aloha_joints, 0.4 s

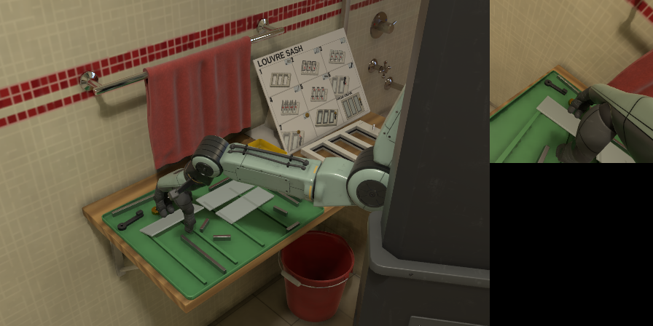R joints -77 10 81 -17 -57 29, 239 546 27, 0 0 -100, 60 80 0, 68, tips 19 12 148, 31 100 150, 8 100 150, -13 48 80. Torso joints 760. Base. Camera -695 205 832, 82 15 -55, 18 -98 0
[-1.345, 0.169, 1.413, -0.297, -0.996, 0.503, 0.59, 0.019, 0.012, 0.148, 0.031, 0.100, 0.150, 0.008, 0.100, 0.150, -0.013, 0.048, 0.080, 0.760, 0.000, 0.000, 0.000]

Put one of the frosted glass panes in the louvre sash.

[-1.344, 0.174, 1.386, -0.299, -0.978, 0.508, 0.60, 0.020, 0.013, 0.148, 0.031, 0.100, 0.150, 0.008, 0.100, 0.150, -0.013, 0.048, 0.080, 0.760, 0.000, 0.000, 0.000]
